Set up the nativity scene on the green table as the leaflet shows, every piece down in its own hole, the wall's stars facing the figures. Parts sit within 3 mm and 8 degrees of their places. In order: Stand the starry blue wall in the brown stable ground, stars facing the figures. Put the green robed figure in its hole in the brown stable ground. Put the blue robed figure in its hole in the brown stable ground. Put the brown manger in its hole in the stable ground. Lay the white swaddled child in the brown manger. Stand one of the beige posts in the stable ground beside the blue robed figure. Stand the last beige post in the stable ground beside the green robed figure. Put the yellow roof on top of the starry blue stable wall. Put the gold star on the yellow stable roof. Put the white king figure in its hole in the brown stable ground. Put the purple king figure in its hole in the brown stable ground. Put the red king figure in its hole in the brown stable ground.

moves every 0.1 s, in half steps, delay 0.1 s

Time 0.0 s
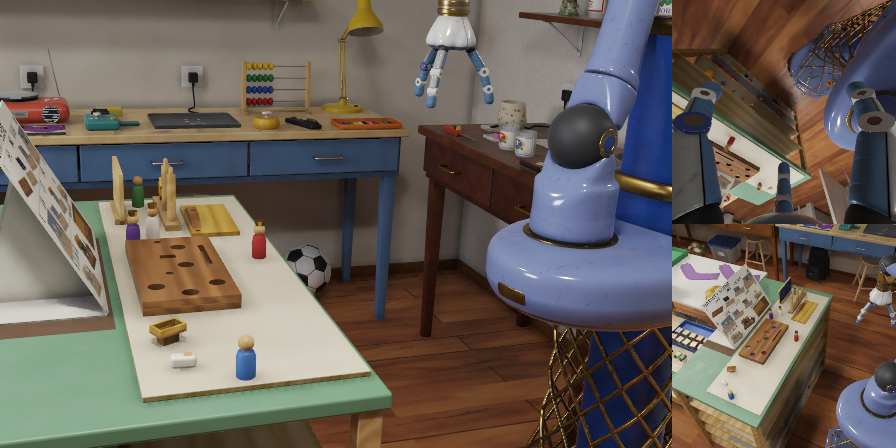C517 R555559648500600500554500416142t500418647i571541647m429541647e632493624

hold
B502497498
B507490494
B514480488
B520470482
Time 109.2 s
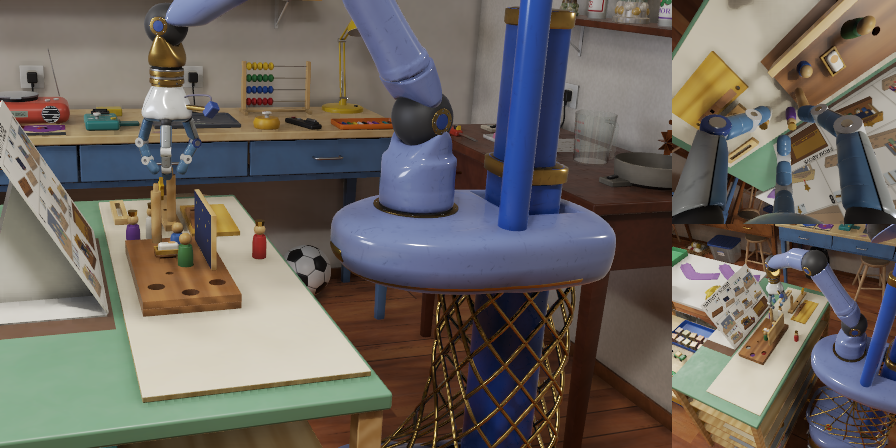C517 R428593618499600500422499437037t500473647i523513647m477513647e501496607

R502508498500498500500
hold
R500500502500500500500
hold
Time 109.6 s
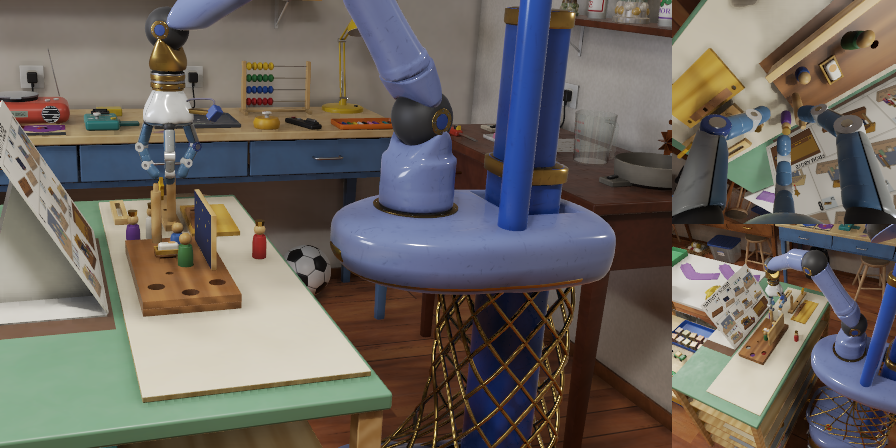C517 R429594617499600500426499433037t500473647i523513647m477513647e501496606

R498498500
R490490503
R477482508
R444482515
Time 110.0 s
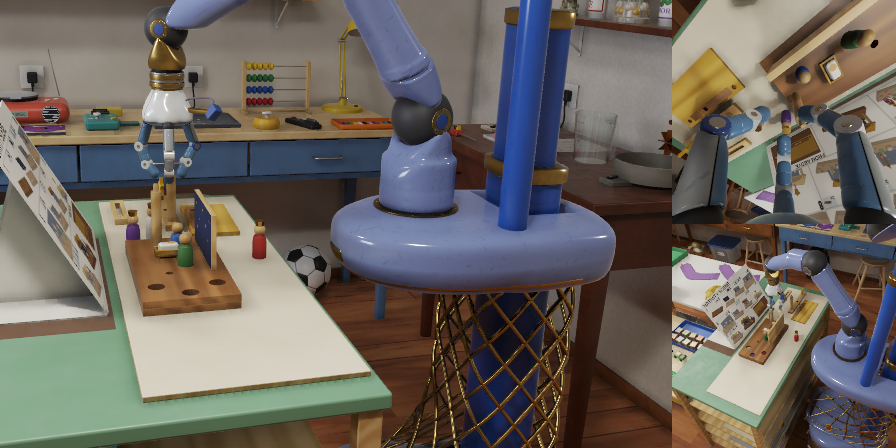C517 R428593617500600500426500433037t500473647i523513647m477513647e501496606

R418488520
R407500521
R422508520
R453516511
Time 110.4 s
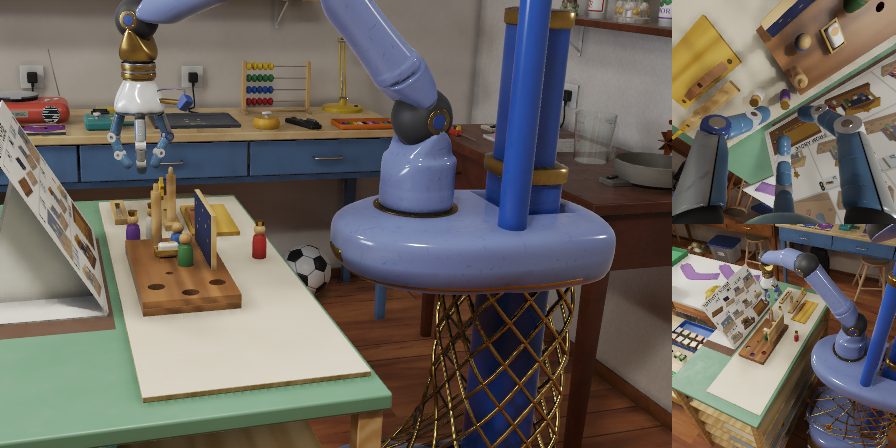C517 R413591621501600500426500433037t500473647i523513647m477513647e490504607

R480518504
R496512502
hold
R500500500
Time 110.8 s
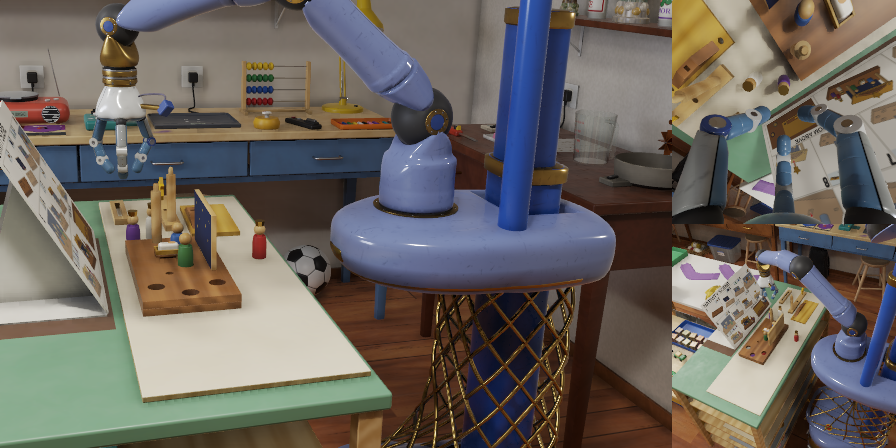C517 R407594622500600500426500433037t500473647i523513647m477513647e484509608

hold
R502500500e501502494
R507498513500502500500e504498496
R515496528500504500500
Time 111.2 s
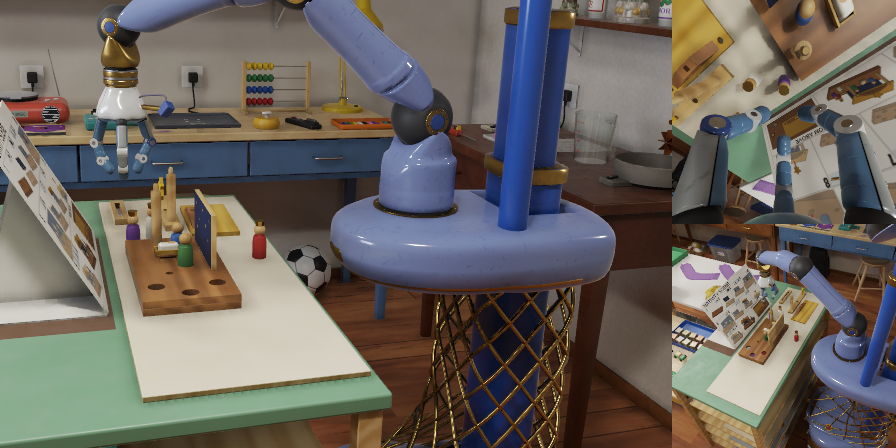C517 R407594623500600500426500433037t500473647i523513647m477513647e484508608

R529494555500508500500
R540492582500512500500
R548492601500516500500
R550492603500518500500
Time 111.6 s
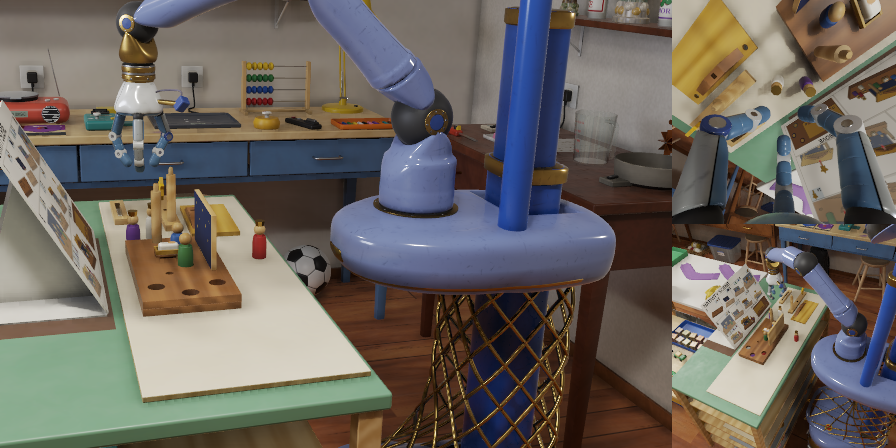C517 R414593636499600499421499438037t500473647i523513647m477513647e487505611

R545494593500516498500
R533498572500510498500
R518506544502506498500
R508510521
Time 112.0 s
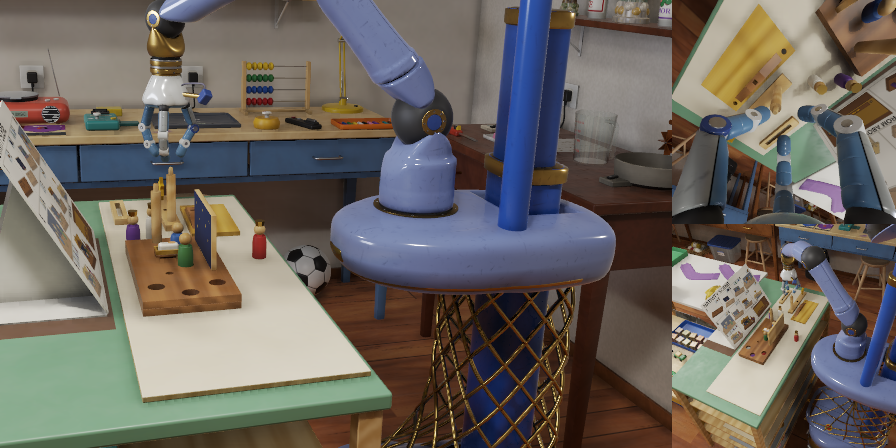C517 R422592653500600499416499446037t500473647i523513647m477513647e490500618

R503508506
R502504500500500500500
R500500500
hold
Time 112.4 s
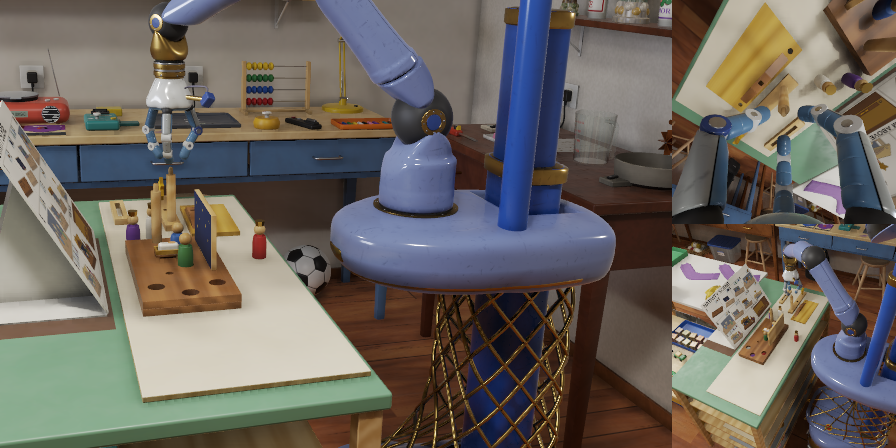C517 R423594654500600500415500447037t500473647i523513647m477513647e490501619

R500502500
R500510500
R500520500
R498536500
R500548500e480518494
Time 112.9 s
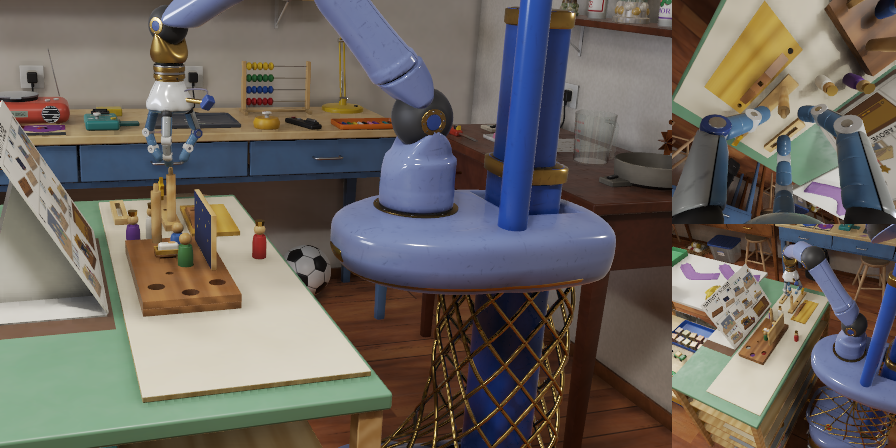C517 R423596654500600500415500447037t500473647i523513647m477513647e489501619

R500554500e479520494
R500552500e480518496
R500542500
R502528502
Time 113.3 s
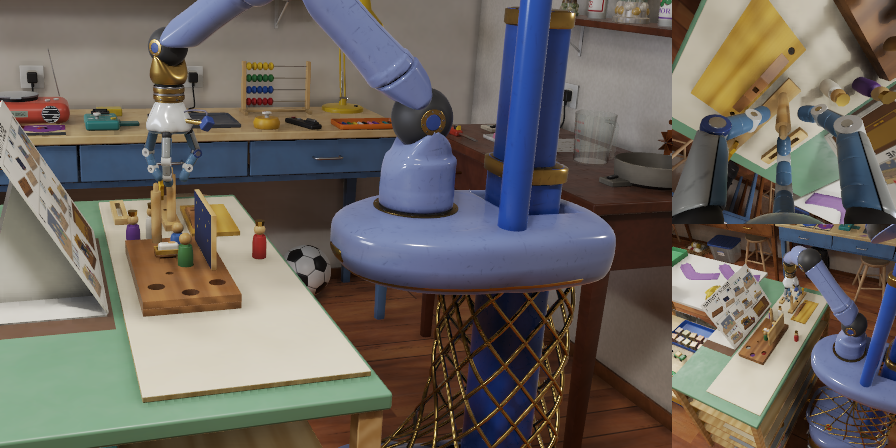C517 R422606654500600500415500447037t500473647i523513647m477513647e485505618

R502514502
hold
R500500500
hold
Rt500503500i497498500m502499500
Rt500509500i492496500m507496500
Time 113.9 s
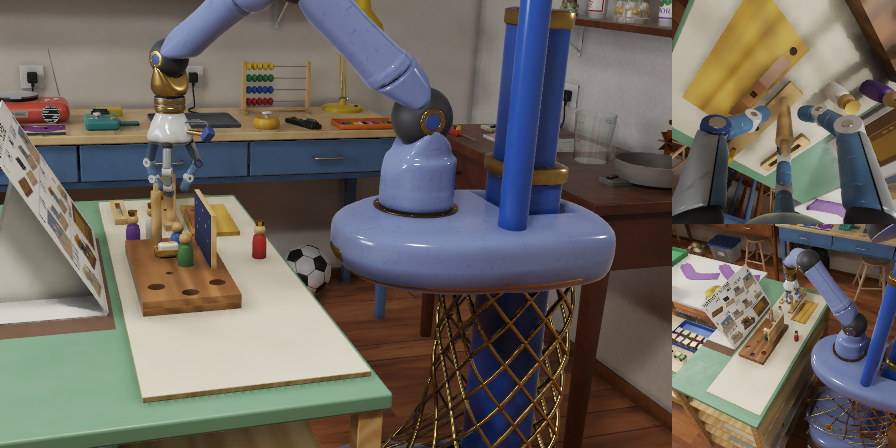C517 R423610655500600500415500447037t500473647i523513647m477513647e483506619

Rt500512500i489494500m510494500
Rt500508500i492496500
Rt500505498i493496497m506497497
Rt500502500i497498499m502499500
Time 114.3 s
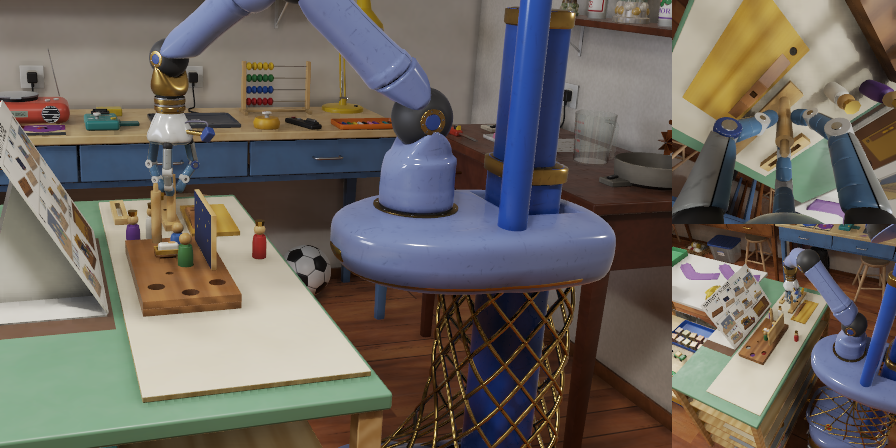C517 R423610655500600500415500447017t500484647i514508647m485508647e483506619

Rt500505498i493496497m506497498
Rt500510495i487493493m513493493
Rt500511495i486492492m514492492
Rt500509496i488493493m512493493
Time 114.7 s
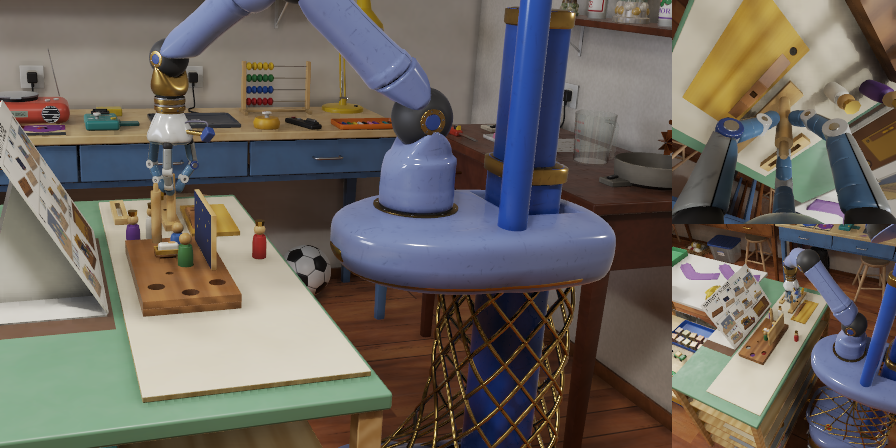C517 R423610655500600500415500447013t500486646i512507647m486508646e483506619

hold
Ri487493493
Rm512493493
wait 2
R498486500
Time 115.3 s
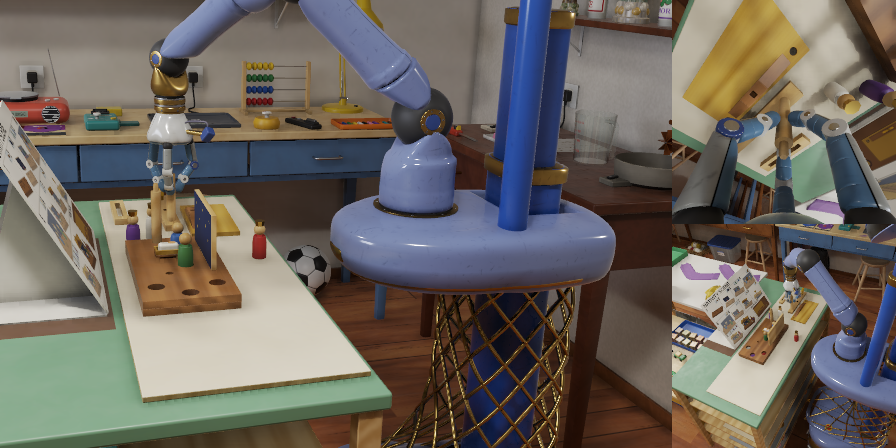C517 R423610655500600500415500447013t500486646i512507646m487507646e483506619

R498470500t500510495m513493493
R500442502
R502422500i486492492m514492492
R503414494t500511495i485492492m515492492
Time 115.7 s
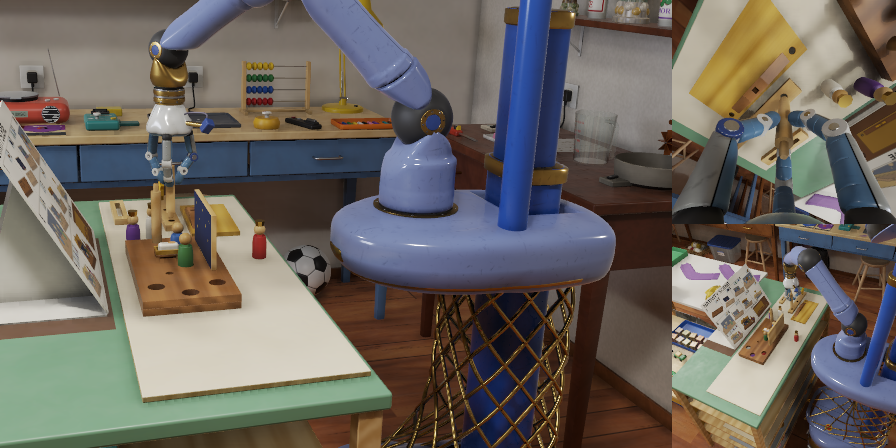C517 R422604655500600500415500447013t500486646i512507646m487507646e486504619

R504420480500502500500t500512494i484491491m515491491
R508436463
R511450447500504498500e533482475
R513460427500508498500
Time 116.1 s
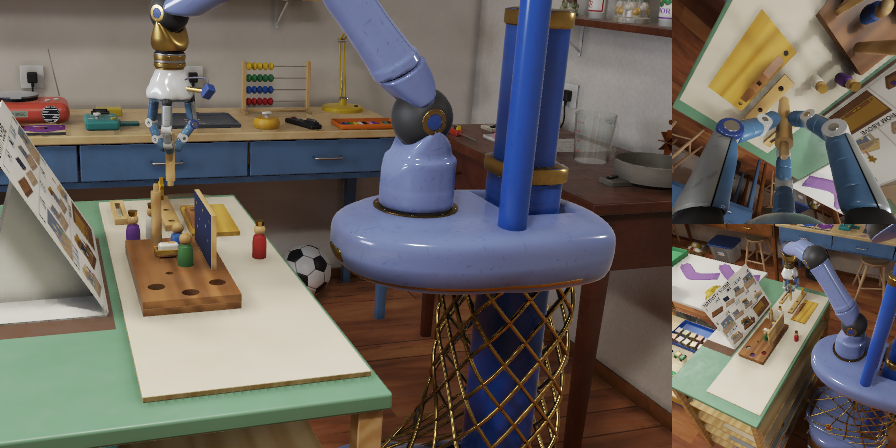C517 R423588651499600500415499448012t500486646i512507646m487507646e493498618

R517466407500510500500
R523474390498510500500t500511494i485492491
R524478378498510498500
R523480374500510498500
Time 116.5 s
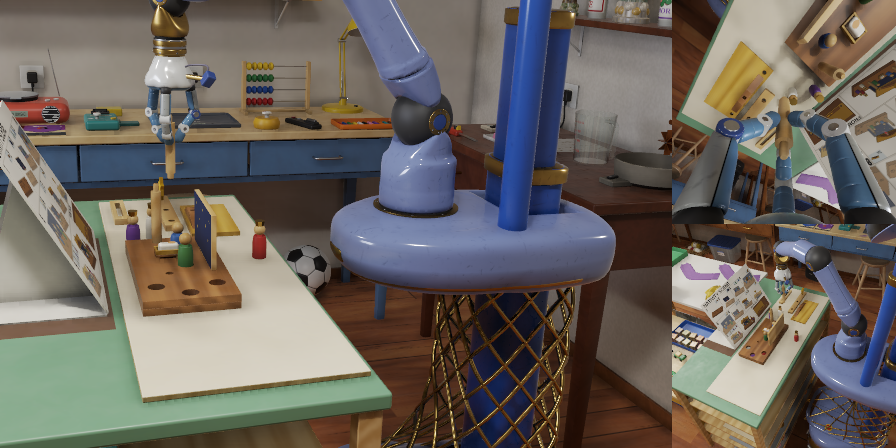C517 R427581633499600500412499453012t500486646i512507646m487507646e502494612

R522480378500510500500e536494465
R522484376498512500500
R520486377498512500500t500512494m517491490
R517490385498510500500i484491490
